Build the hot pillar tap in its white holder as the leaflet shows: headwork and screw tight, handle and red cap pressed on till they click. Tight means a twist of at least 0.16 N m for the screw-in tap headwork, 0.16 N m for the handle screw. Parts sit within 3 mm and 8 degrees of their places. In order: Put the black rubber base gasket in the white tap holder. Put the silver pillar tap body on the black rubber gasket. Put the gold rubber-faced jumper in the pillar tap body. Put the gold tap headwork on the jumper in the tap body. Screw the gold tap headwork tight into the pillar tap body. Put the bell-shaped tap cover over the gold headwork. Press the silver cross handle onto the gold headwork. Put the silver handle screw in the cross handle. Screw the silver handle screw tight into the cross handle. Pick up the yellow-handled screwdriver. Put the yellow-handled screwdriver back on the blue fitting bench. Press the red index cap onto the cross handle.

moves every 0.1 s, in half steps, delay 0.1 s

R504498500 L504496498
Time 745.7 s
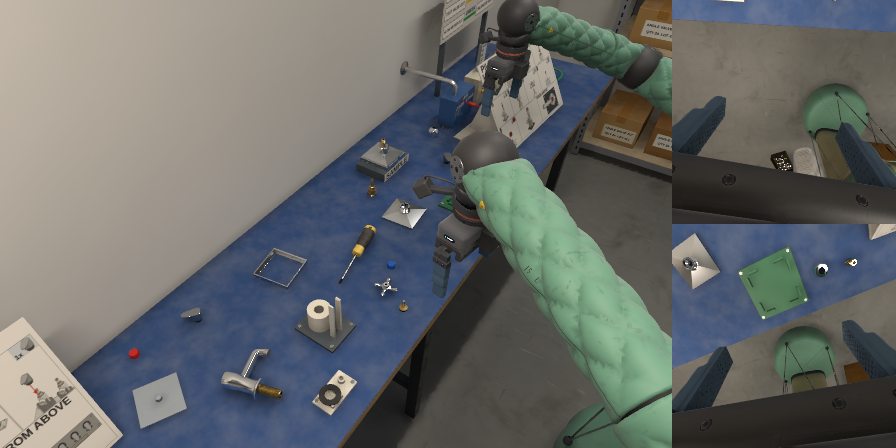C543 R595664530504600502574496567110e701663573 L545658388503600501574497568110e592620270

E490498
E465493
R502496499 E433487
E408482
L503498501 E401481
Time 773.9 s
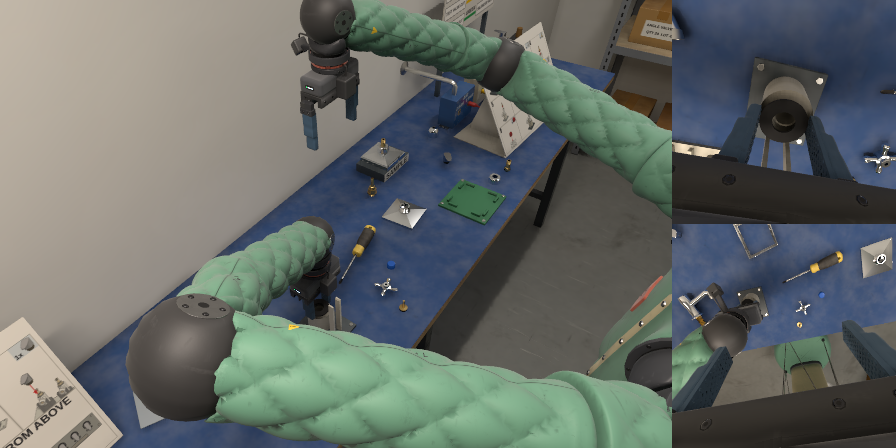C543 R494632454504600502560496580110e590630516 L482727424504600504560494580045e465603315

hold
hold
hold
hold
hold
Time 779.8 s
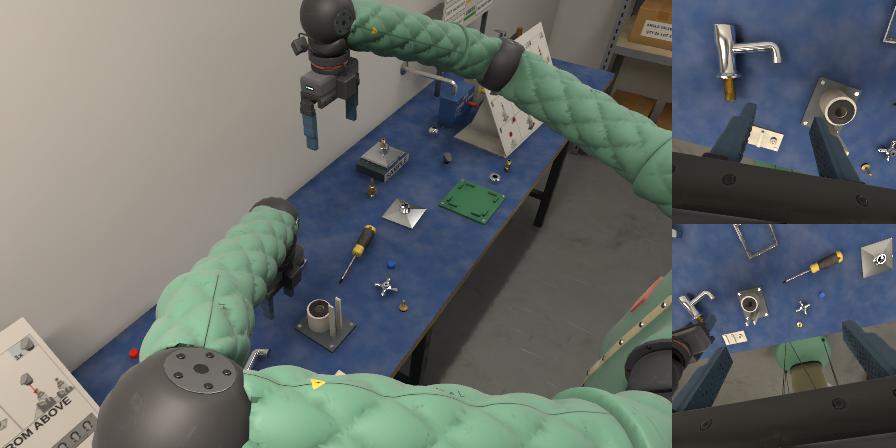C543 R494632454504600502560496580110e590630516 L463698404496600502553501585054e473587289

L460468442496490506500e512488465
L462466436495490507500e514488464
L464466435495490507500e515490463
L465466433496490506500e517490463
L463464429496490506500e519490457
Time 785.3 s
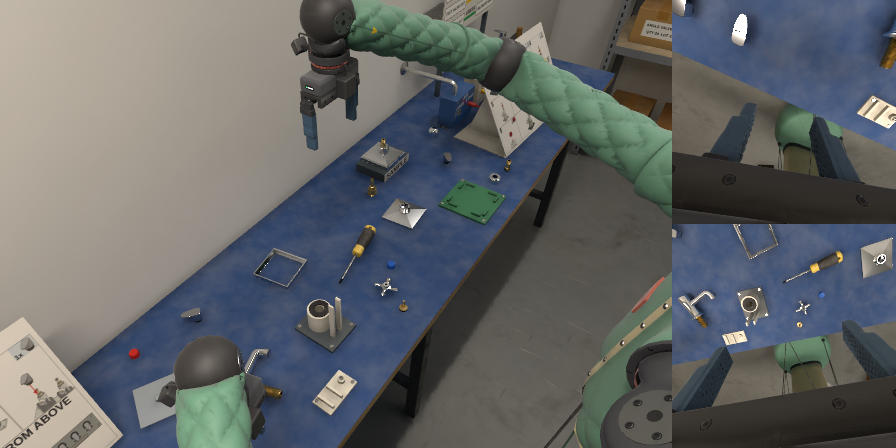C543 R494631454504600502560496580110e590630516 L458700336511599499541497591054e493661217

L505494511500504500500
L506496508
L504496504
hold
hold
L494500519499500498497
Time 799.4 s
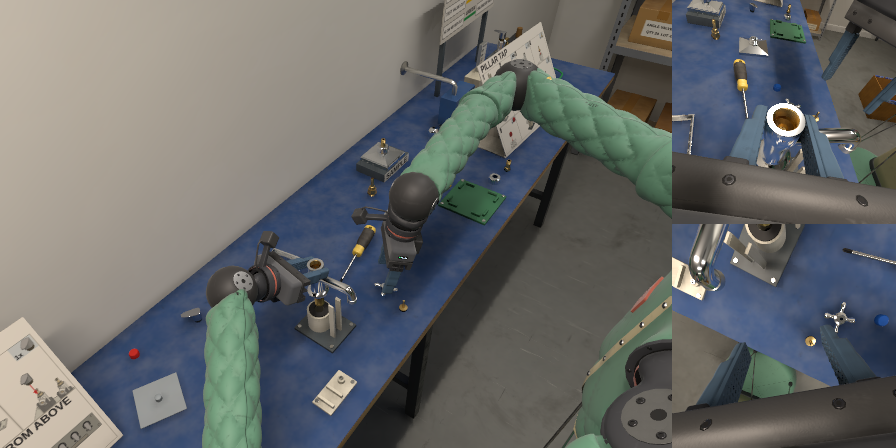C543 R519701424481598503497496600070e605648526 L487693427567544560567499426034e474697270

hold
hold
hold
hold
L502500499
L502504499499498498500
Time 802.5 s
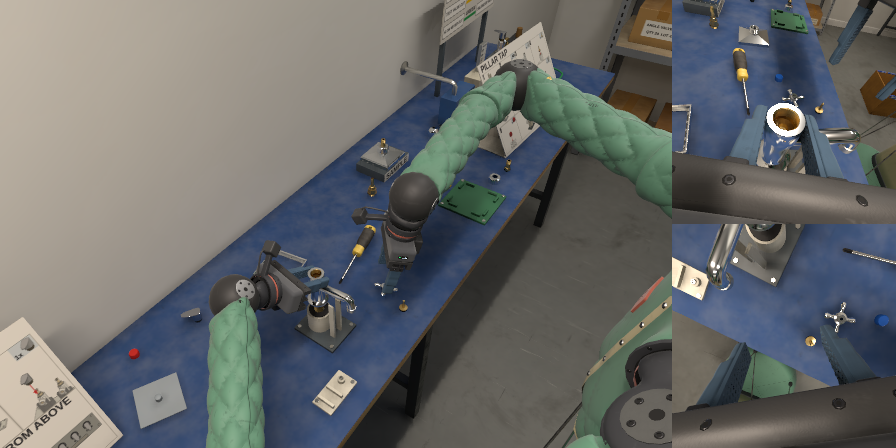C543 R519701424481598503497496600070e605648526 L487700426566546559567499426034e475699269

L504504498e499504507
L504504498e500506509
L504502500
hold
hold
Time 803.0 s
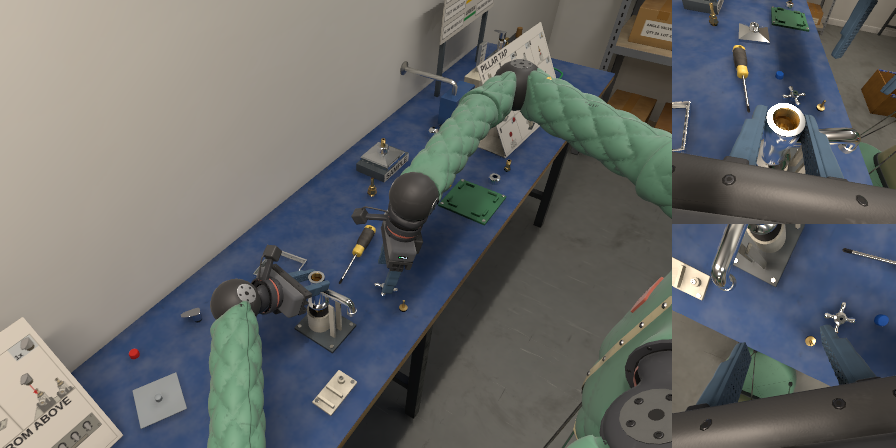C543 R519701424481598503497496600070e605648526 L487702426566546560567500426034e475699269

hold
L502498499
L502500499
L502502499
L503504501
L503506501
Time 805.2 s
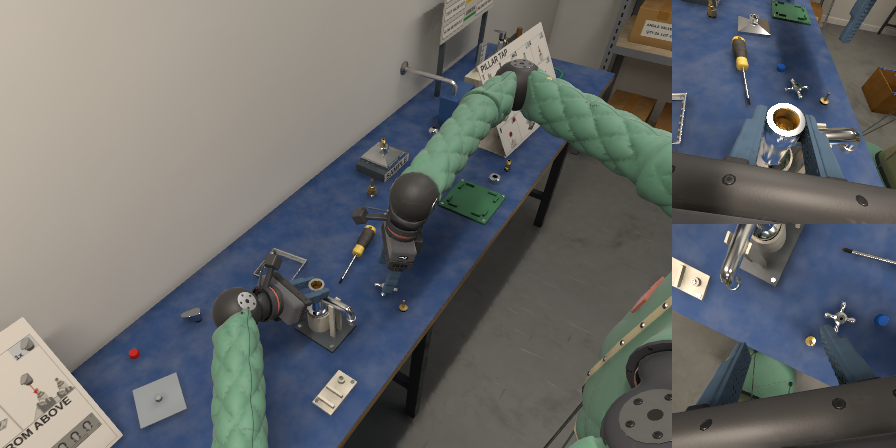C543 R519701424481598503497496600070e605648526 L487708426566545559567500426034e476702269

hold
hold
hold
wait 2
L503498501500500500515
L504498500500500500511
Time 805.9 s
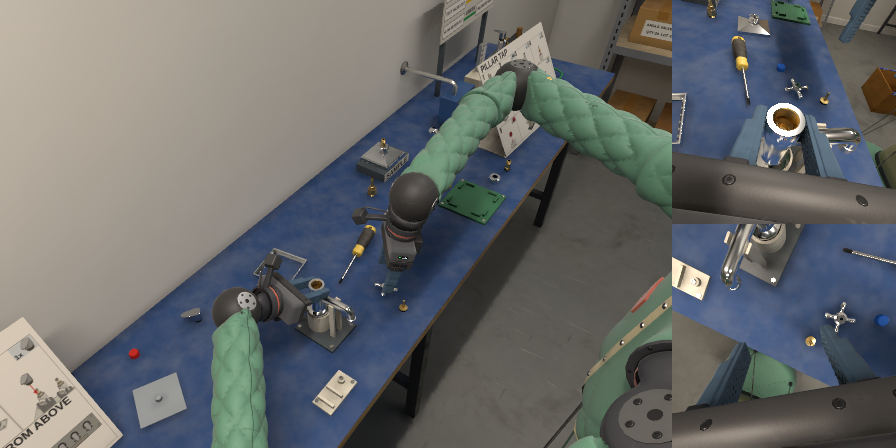C543 R519701424481598503497496600070e605648526 L487708426567545559567499425034e476702269

hold
L503496501
hold
L498494496
L494490492
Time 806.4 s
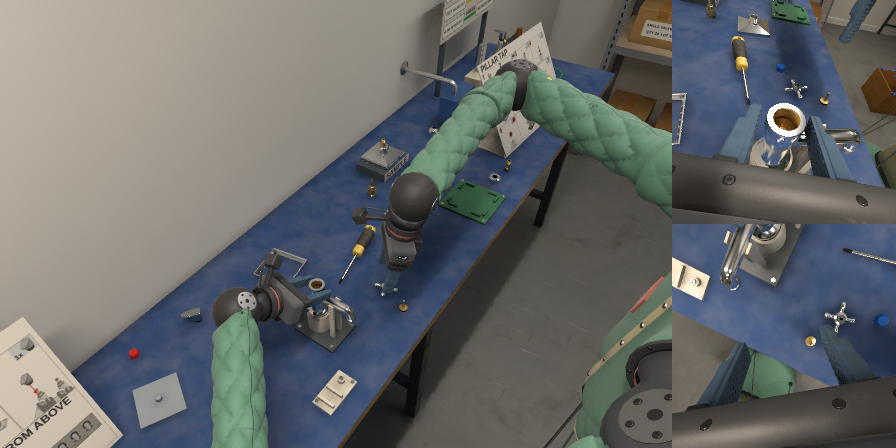C543 R519701424481598503497496600070e605648526 L487708426567545559567499425045e476702269

L487484487
L482480482
L479480479
L480480478
L485482483
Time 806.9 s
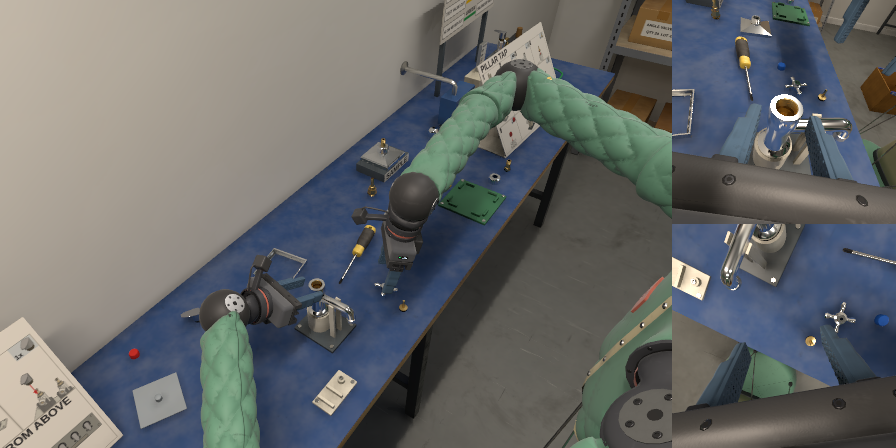C543 R519701424481598503497496600070e605648526 L482704422567545559567499426045e476700266

L491484487
L496490491
hold
hold
R506502504500502500466 L491482491500500500525
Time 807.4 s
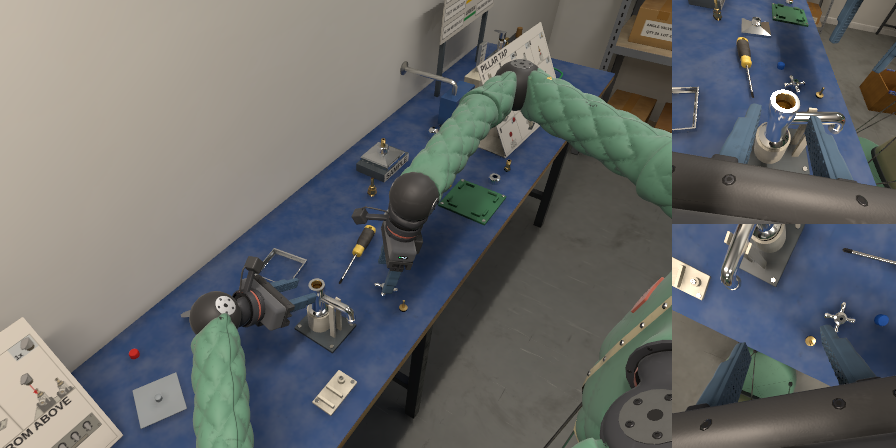C543 R519701424481598503497496600070e605648526 L479702419567545559567499426045e476699264

R510508506501502497500 L478468478e495482494
R511512508500502496500 L464454460
R512516507499504494500 L462450450498498501500
R513516509499506494500 L473458451493492504500
R513516509500506496500 L494468461486484507500
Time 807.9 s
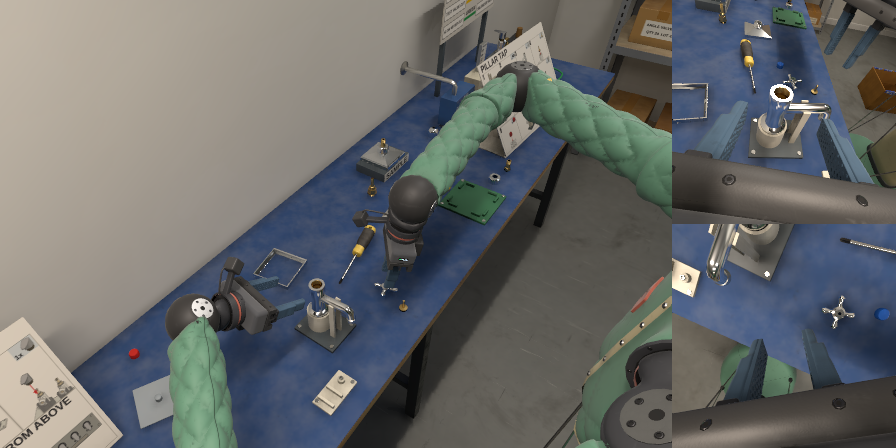C543 R520705426485599503500497600036e606649526 L472693410566546560568499426070e476693259

R514516511500504496500 L508476467482478509500
R516518510500504496500 L513478467480476510500
R515518508500504496500 L513482467478478509500
R514516506499504494500 L513484467478478509500
R515516508499504494500 L514486466480478510500
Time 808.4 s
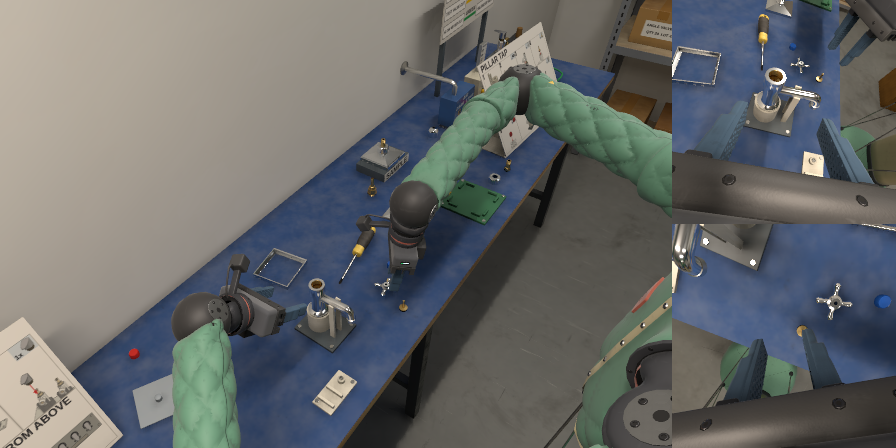C543 R524710428489599504504496600036e608652527 L473689402549562561581493442070e478681246

R515516508499504494500 L515484463480476510500
R515516508500506496500 L518484464478476511500
R515516508502506495500 L520482468478476511500
R514518511502504495500 L517482467478476511500
R513518509499504494500 L514482466478478511500
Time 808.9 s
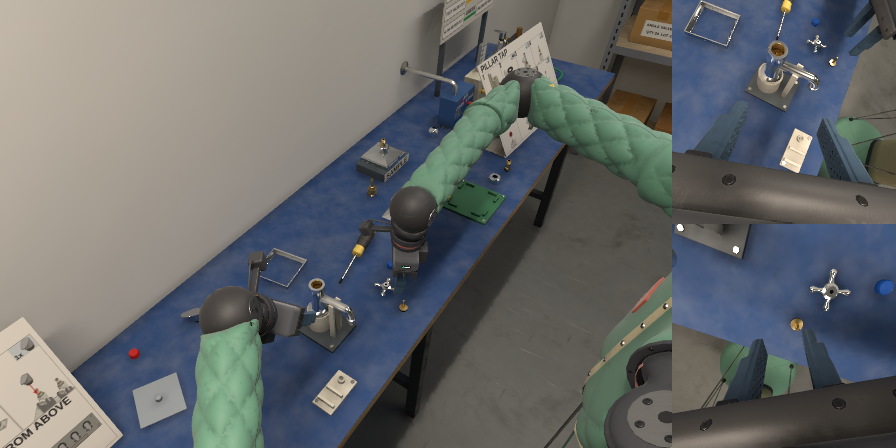C543 R527715430495600504508496600036e610655528 L476686393530576557592492462070e480670237

R513518509499504494500 L515480463478478511500
R515518508499504494500 L517478463478476511500
R515518508500506496500 L515480459478476509500e500476491
R513518509500506496500 L514480460479478508500e499476494
R510512506500504496500 L512484470484482508500
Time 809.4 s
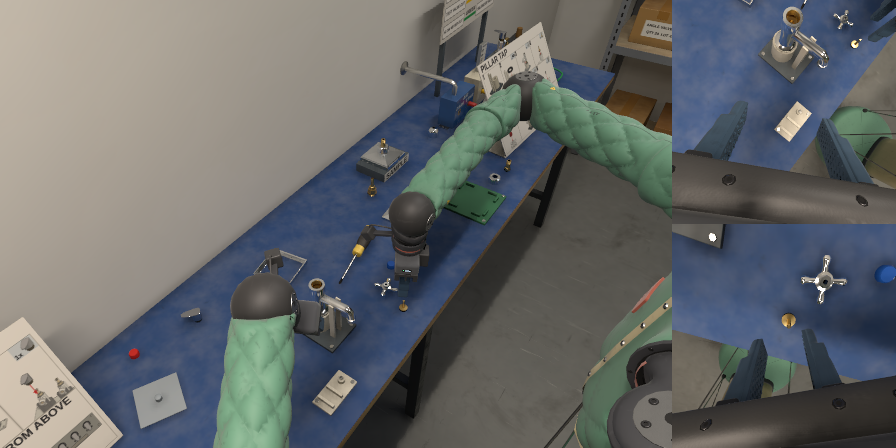C543 R530720433500600504512496599036e612657529 L479682383511588546599495484070e482662232

R506508504 L509488482489488505500
L505494491
R503500501
L504498498498500501500
L504496500
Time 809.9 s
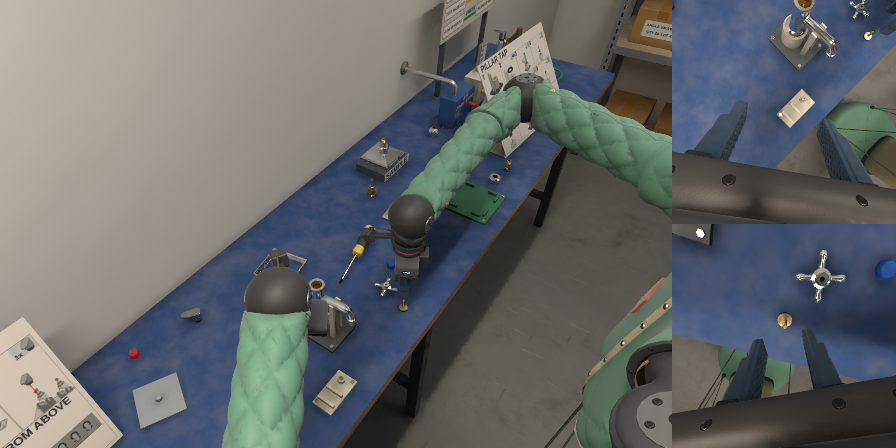C543 R531722433502600504513496599036e613659529 L479681379506591541600498492070e482660231

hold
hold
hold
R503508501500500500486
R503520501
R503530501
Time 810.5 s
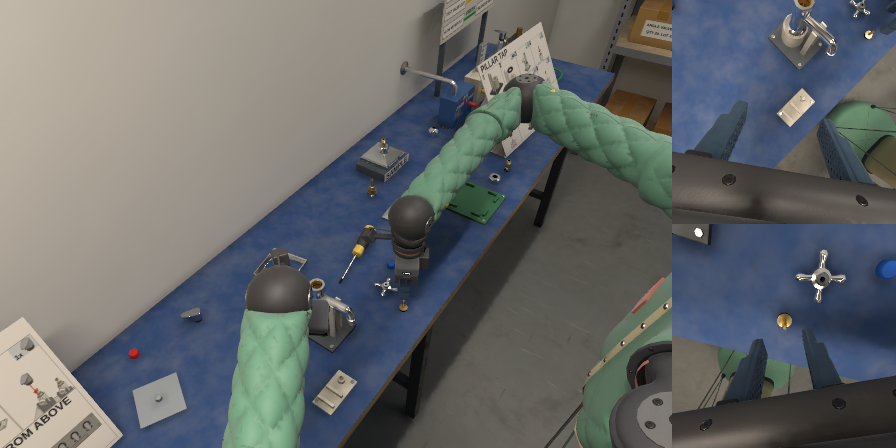C543 R531723433502600504513496599036e613659529 L479681379505591540600498492070e482660232

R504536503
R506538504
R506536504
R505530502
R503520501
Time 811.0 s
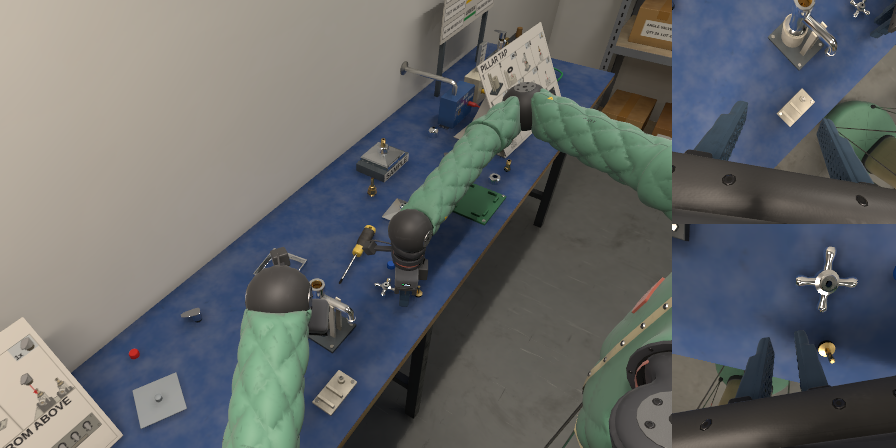C543 R531733434502600504513496599022e614664528 L479681379505591540600498492070e482660232

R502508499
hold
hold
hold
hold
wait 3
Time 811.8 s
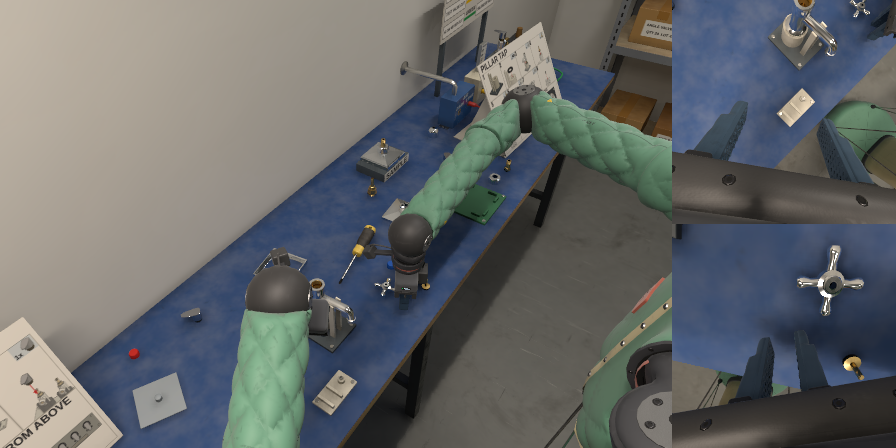C543 R531735434502600504513496599022e614666528 L479681379505591540600498492070e482660232

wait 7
R505482506
R511466513e507478505
R523456520
R536462527
R544474539
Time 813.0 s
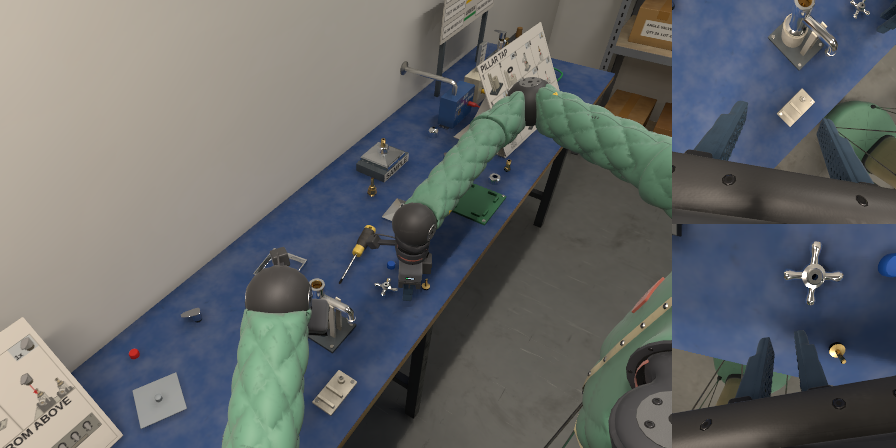C543 R533730436502600504513496599022e617662530 L479681379505591540600498492070e482659232

R545488545
R547498546
R545504542
R532510529 L503498501
R518514518
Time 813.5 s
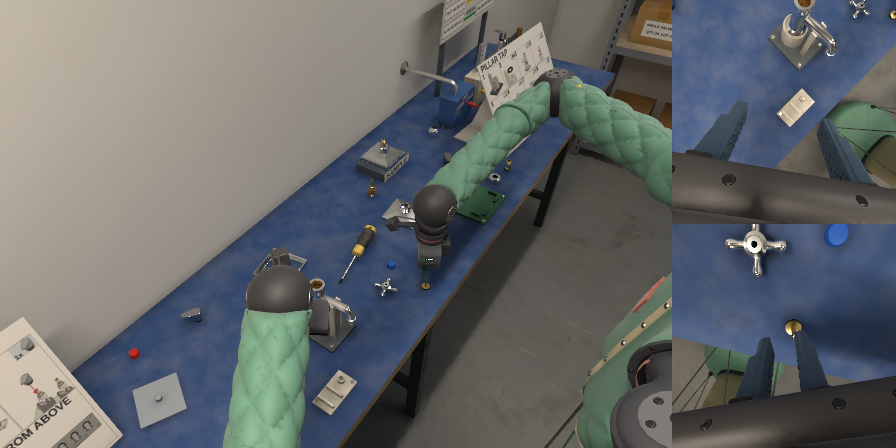C543 R545728448502600504513496599022e633660535 L480681379505591540600498492070e482659231

R508510507
hold
hold
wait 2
R503504501500500500494
R502512499
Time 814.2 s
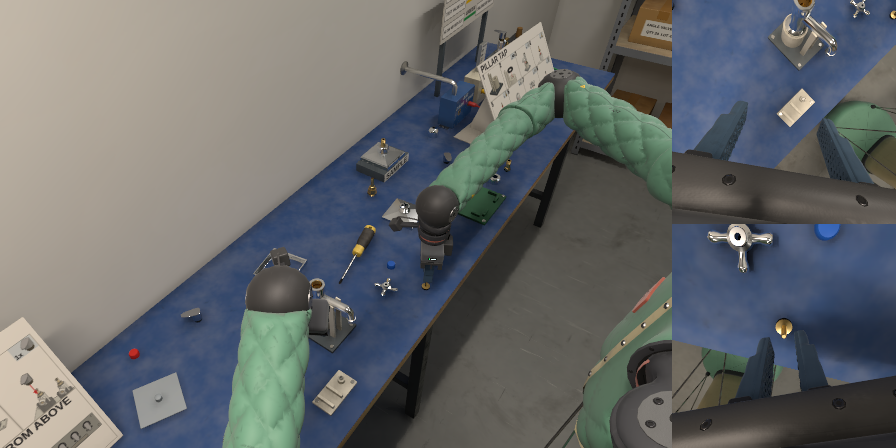C543 R546730449502600504513496599022e637661536 L479681379505591540600498492070e482660232

R502520499
R502522499
R503518501
R500510500498500501500
hold
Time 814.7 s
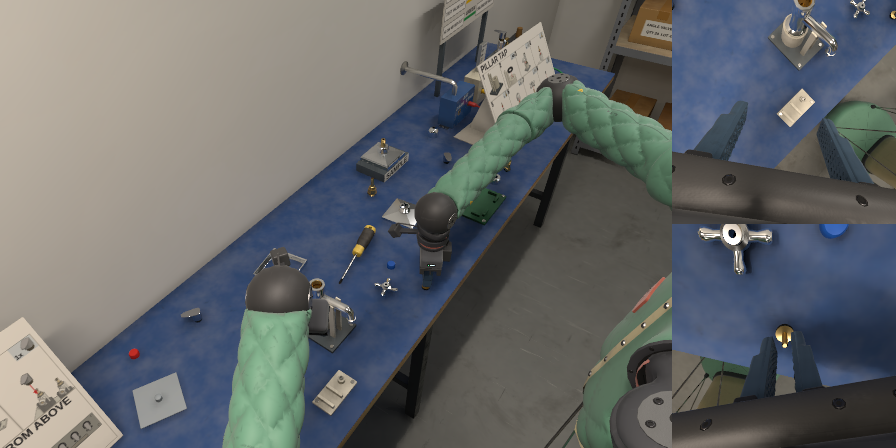C543 R546735449502600504513496599016e636663536 L479681379505591540600498492070e482660232

hold
R503498501
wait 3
R504496498500500500496
hold
R503498501
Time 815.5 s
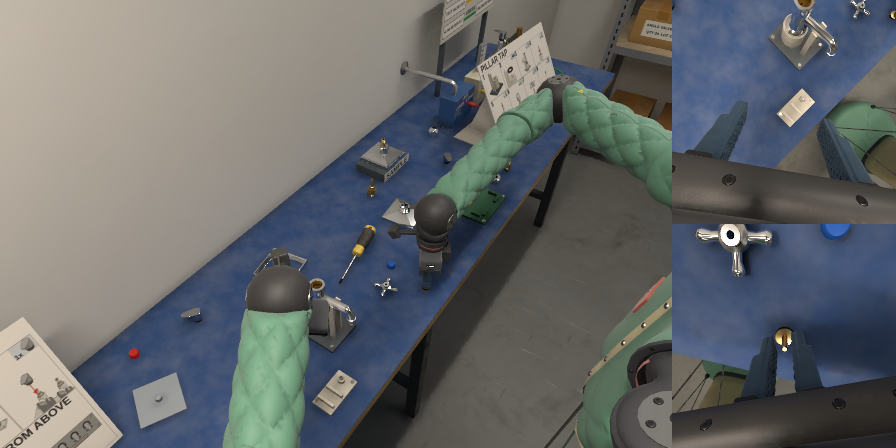C543 R546735449502600503513497599016e637664536 L479681379505591540600498492070e482660232

R503498501500500500497
R503498501
R502498499500500500497
hold
R503498501
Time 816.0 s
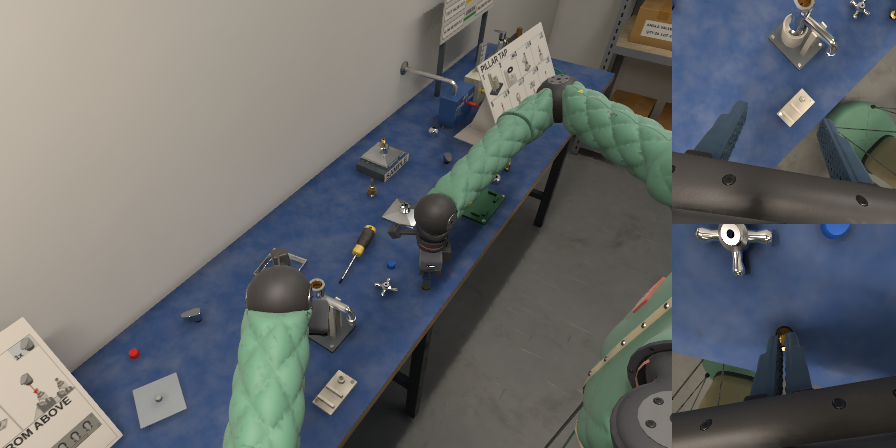C543 R546735449502600503513497599005e636664536 L479681379505591540600498492070e482660232

hold
hold
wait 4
R502472499e490486498
R498446496501500502500e489472501
R485428492e474462497
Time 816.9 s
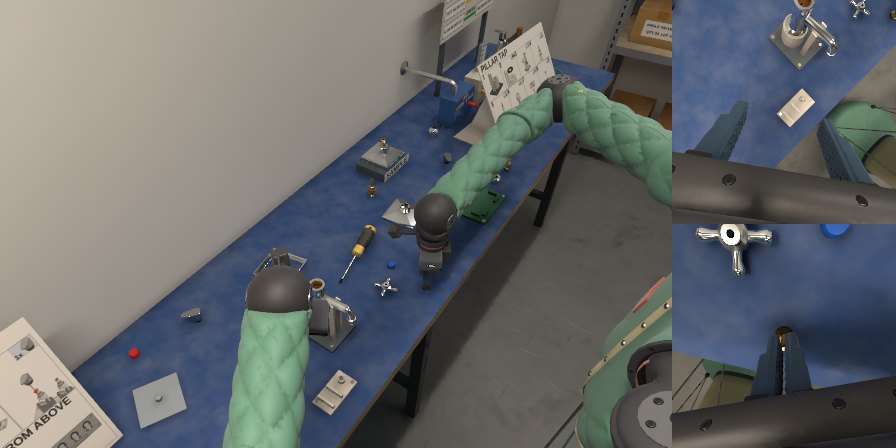C543 R546735449503600503513497599005e636663536 L479681379505591540600498492070e482660232

R471428486
R451434477
R435442472
R429448468
R429448468
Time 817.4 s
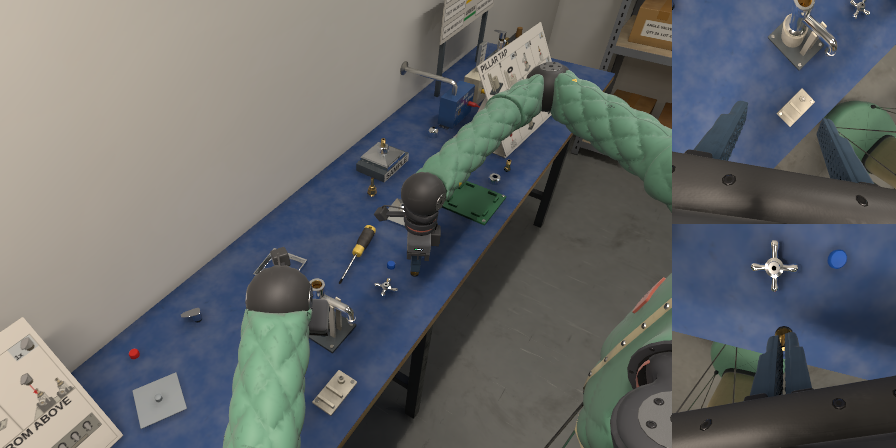C543 R536717444502600504513496599005e625654534 L479681379505591540600498492070e482660232

R426448467
R424446468
R422446469501500502500
R421448472
R421448472e425474457
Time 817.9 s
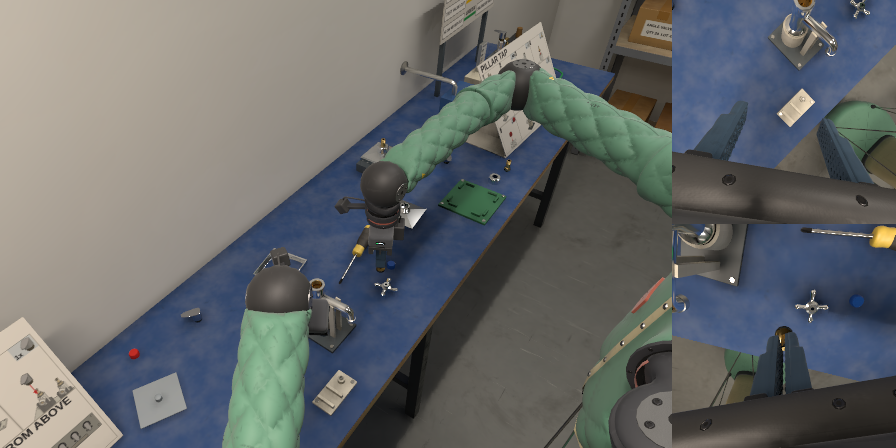C543 R515704436502600504513496599005e605648526 L479681379505591540600498492070e482660232

R422450469e427476456
R422458465e424480450 Le495506509
R423470462
R421490463
R426506467
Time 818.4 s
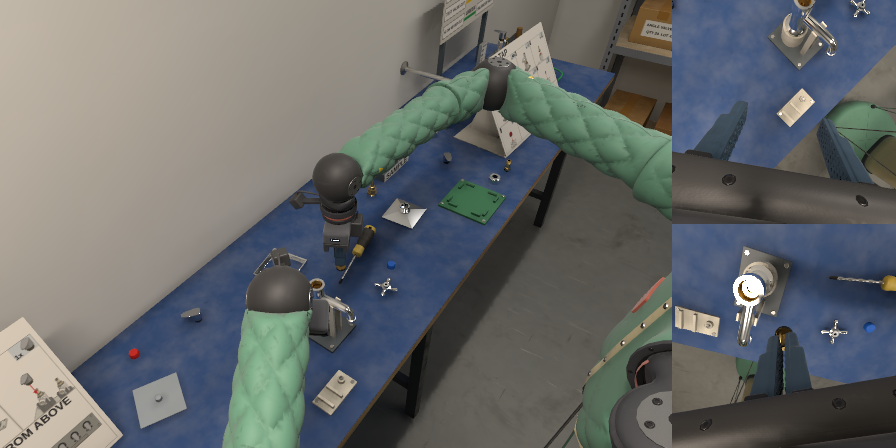C543 R494693428502600504513496599005e586641514 L480681379505591540600498492070e482660232

R452522479
R482524491
R500514500
hold
hold
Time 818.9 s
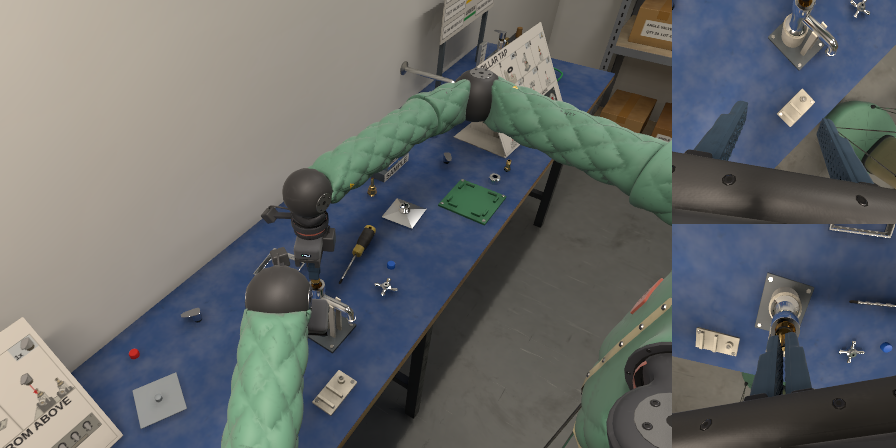C543 R482697423502600504513496599005e577644507 L479681379505591540600498492070e482660232

hold
hold
hold
hold
hold
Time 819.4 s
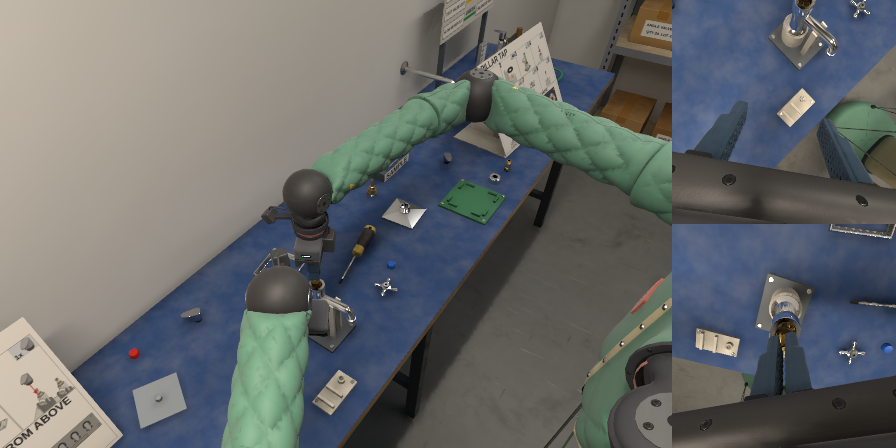C543 R482697423502600504513496599005e577644507 L479681379505591540600498492070e482660232

R505496502
R508498503
R506500504
R503502501
R503502501
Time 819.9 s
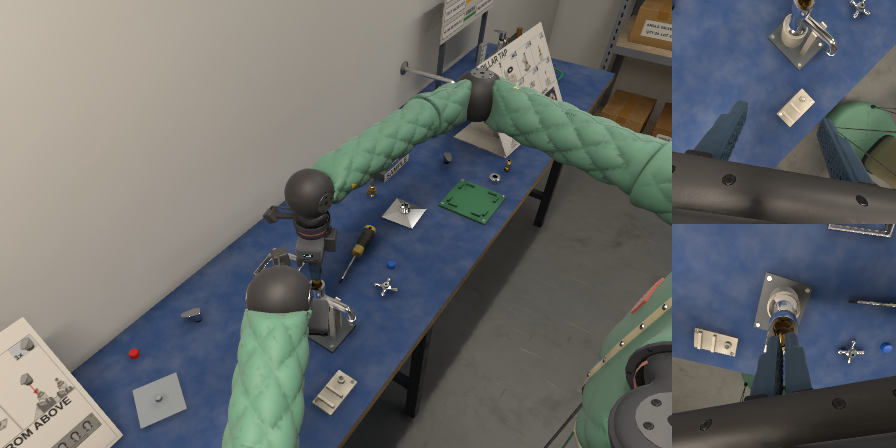C543 R483698423502600504513496599005e578644508 L479681379505591540600498492070e482660232

R503504501
R503504501
R503504501
hold
R504502503
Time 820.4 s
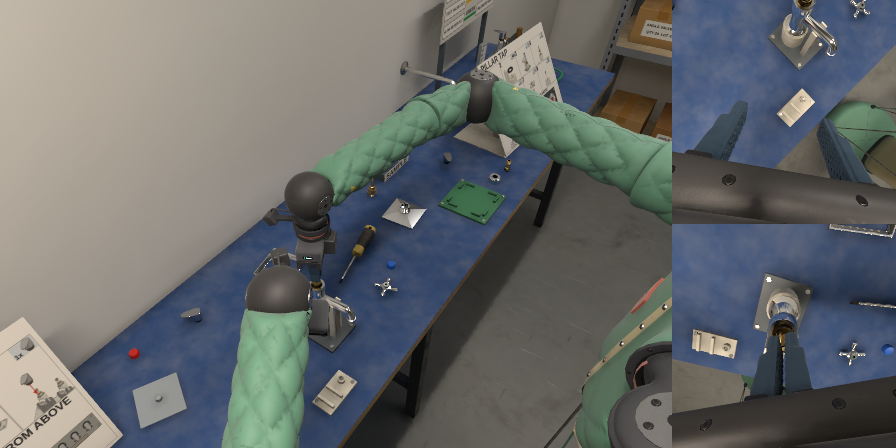C543 R483699423502600504513496599005e578645508 L479681379505591540600498492070e482660232

R503502501
R503504501
R503496501
hold
hold
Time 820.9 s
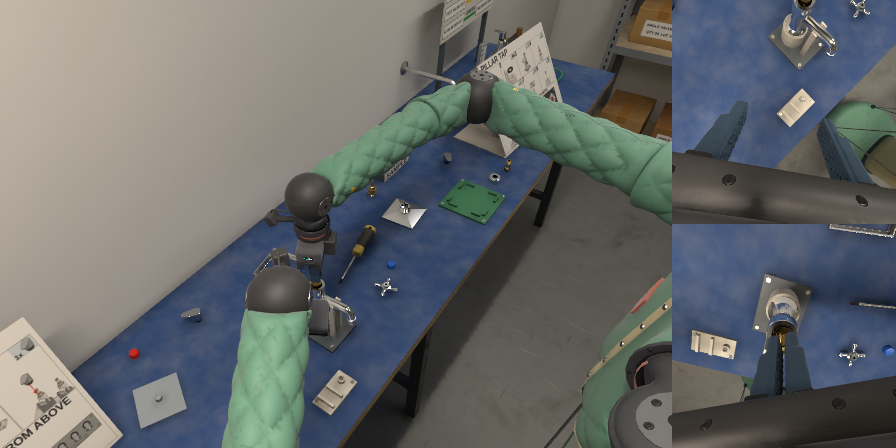C543 R483700424502600504513496599005e578645508 L479681379505591540600498492070e482660232

R504498500
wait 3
R504496498
R504494498
R503494496
hold
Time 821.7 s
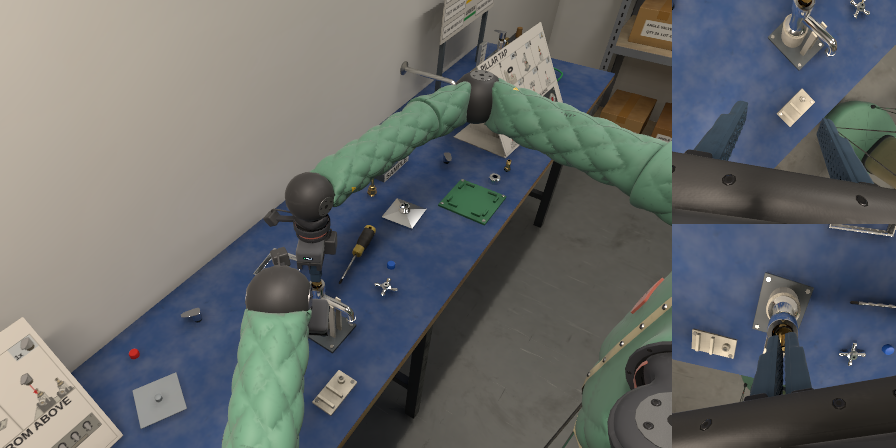C543 R483699423502600504513496599005e578645508 L479681379505591540600498492070e482660232

hold
R502500499
R504502500
R504502500
R503502501
R502502499
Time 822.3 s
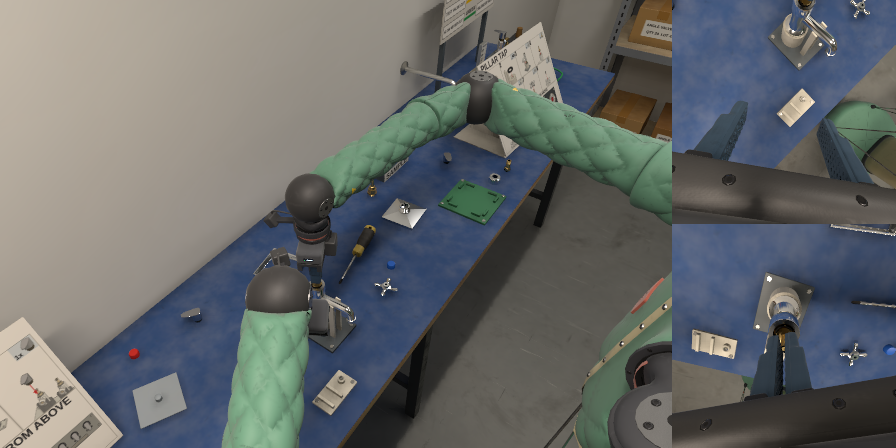C543 R483700423502600504513496599005e578645508 L479681379505591540600498492070e482660232

R503502501
R503500501
R503502501
R504502500
R504502500
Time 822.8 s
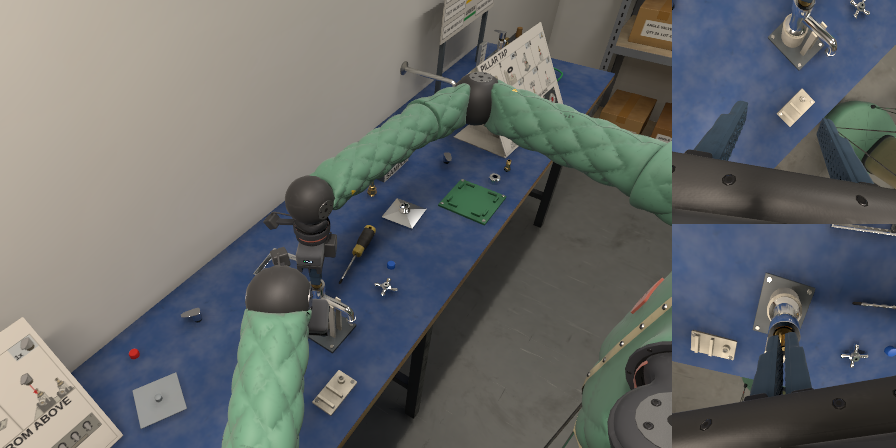C543 R483701423502600504513496599005e577646507 L479681379505591540600498492070e482660232

R503502501
hold
R502500499
R504500498
R504502500
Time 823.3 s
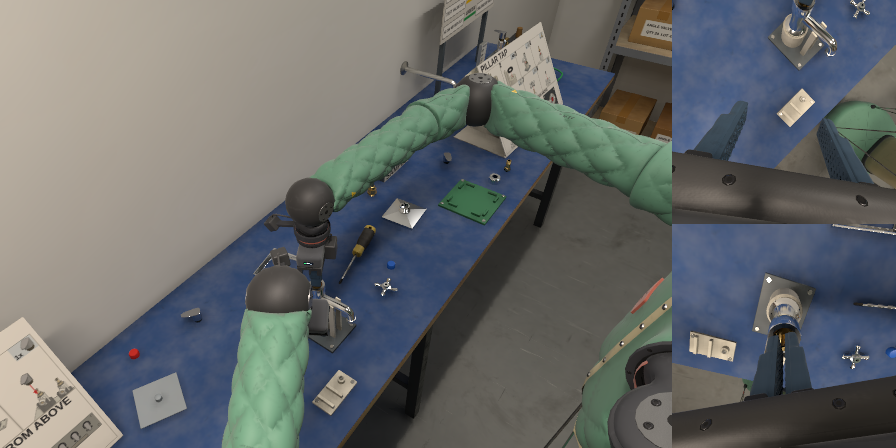C543 R483703423502600504513496599005e577647507 L479681379505591540600498492070e482660232

R503502501
R503502501
hold
hold
hold
hold
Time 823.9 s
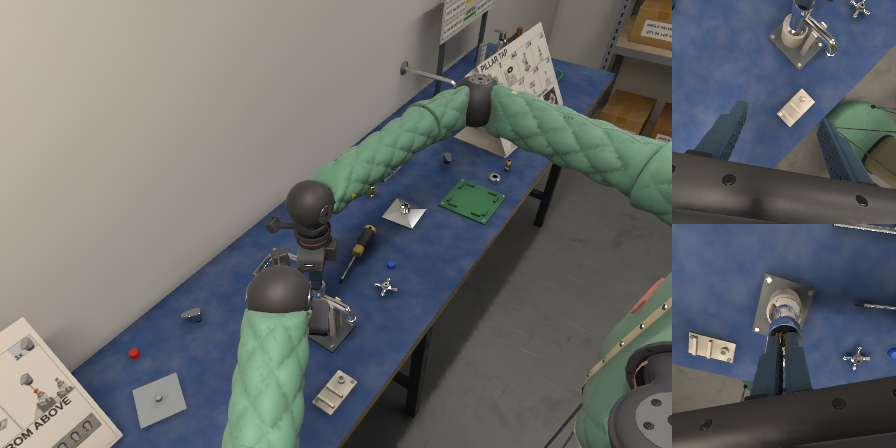C543 R483704423502600504513496599005e577647507 L479681379505591540600498492070e482660232

hold
hold
hold
R503496501500500500519
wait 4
R502488499
R502474499500500500520
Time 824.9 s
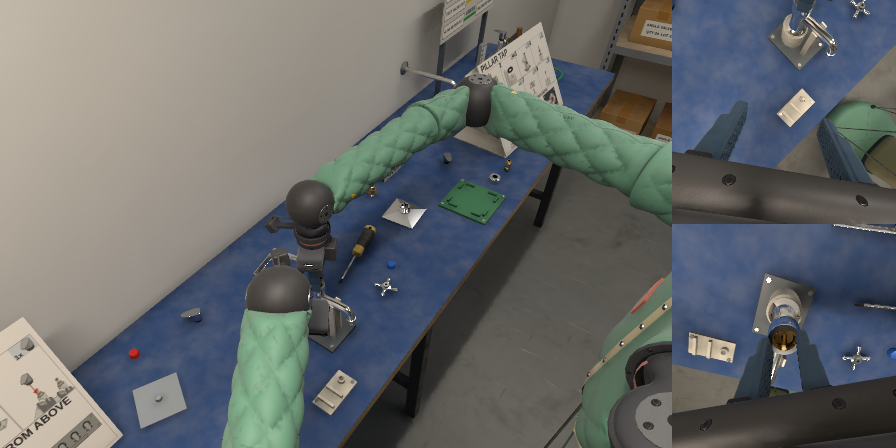C543 R483704423502600504513496599024e577647507 L479681379505591540600498492070e482660232

R502460499
R504452500
R506450504
R510454511
R508466512
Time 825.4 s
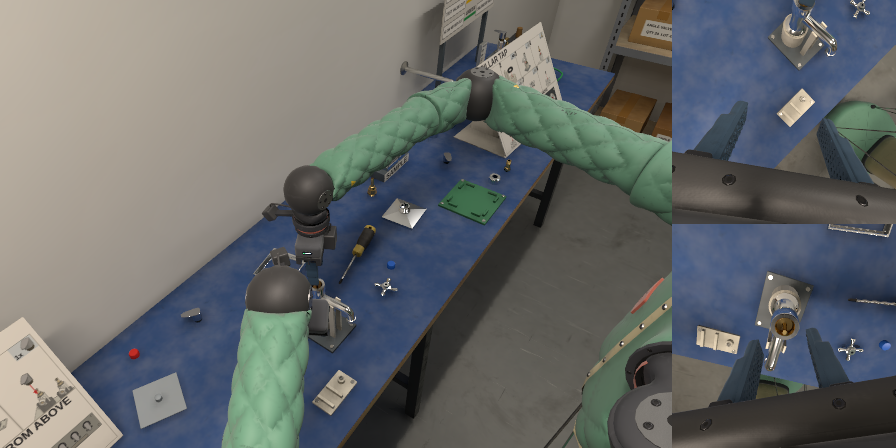C543 R483694423502600504513496599044e578642507 L479681379505591540600498492070e482660232

R505484506
hold
hold
R512498523500504500500
R521496552500506500500
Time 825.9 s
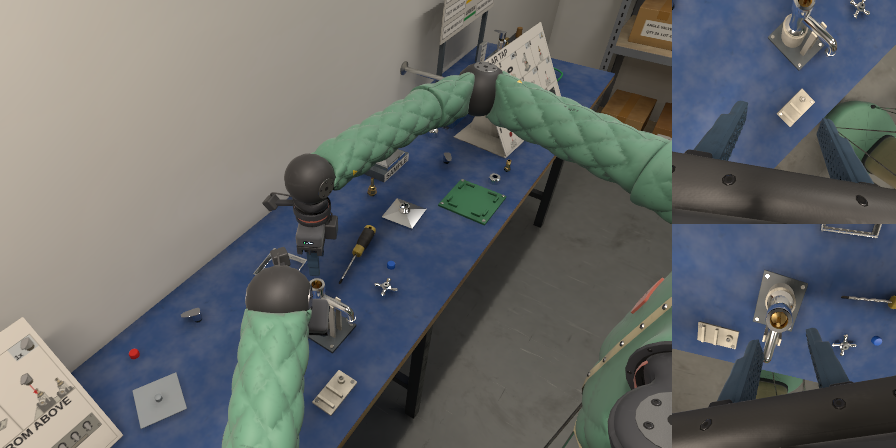C543 R484690424502600504513496599044e579640508 L479681379505591540600498492070e482660232

R529496577500508500500
R533496589500510500500
R534498592500512500500
R537498593500512500500
R535506590500512500500
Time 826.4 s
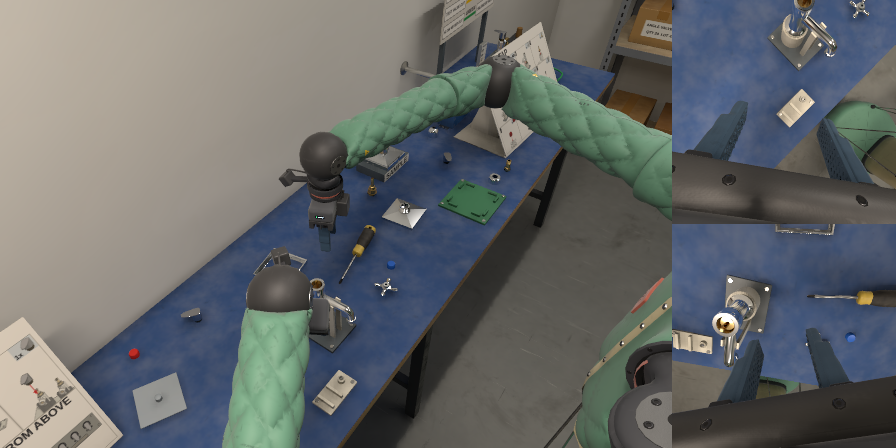C543 R490690443502600504521496598044e592641518 L480681380505591540600498492070e482660232

R532512587500512500500
R530520588500510500500e552514528
R527522591500510500500e554514527
R528520593500510500500e549512523
R529518590500510500500
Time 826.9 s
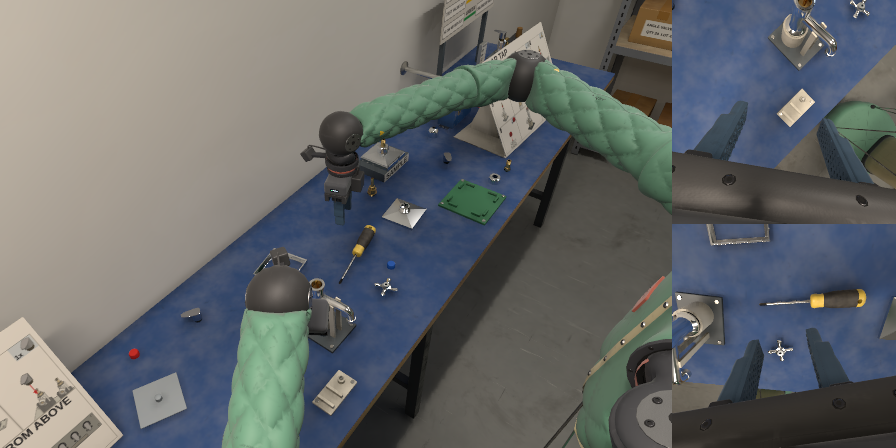C543 R498695467503600503531496595044e610643528 L479681379505591540600498492070e482659231

R529518590500510500500
R529520595500512500500
R531520594500512500500
R532518591503510501500
R529516590503510501500
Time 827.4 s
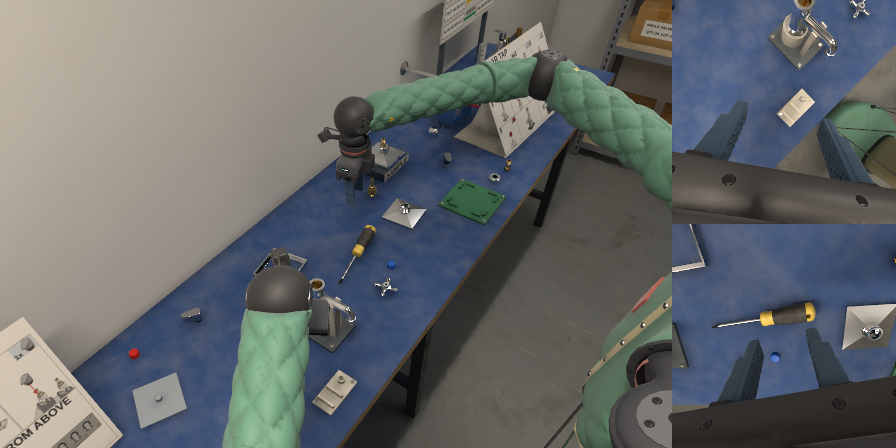C543 R504700489503600502539497592044e625647534 L479681379505591540600498492070e482659231

R527516591500510500500
R526518588500510500500e533508508
R527522587500510500500e528510506
R526520590500512500500e525510505
R527520591500510500500
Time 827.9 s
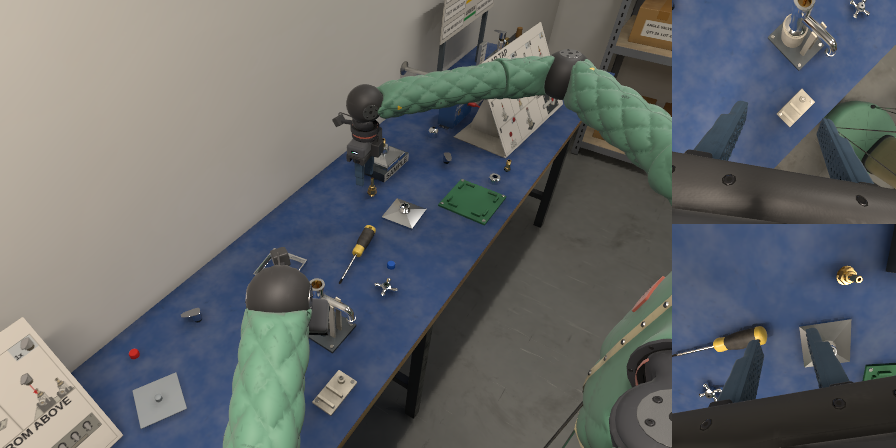C543 R512706515503600503548496587044e637648537 L479681379505591540600498492070e482659231

R530526583501508502500
R533536571501506502500
R531534549
R524528531
R515516513
